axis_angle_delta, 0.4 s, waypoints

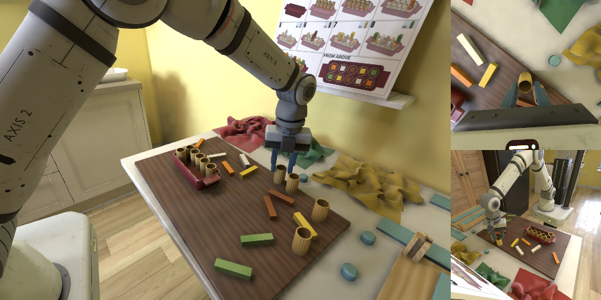R 664 22 65, 0 0 -100, 77 -64 0, 35. Camera 285 -316 404, 43 75 -51, 87 -50 1

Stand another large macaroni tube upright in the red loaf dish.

position: 0.0 0.0 1.0; rotation: 0.85 0.52 0.12 0.3; gripper: 2.5
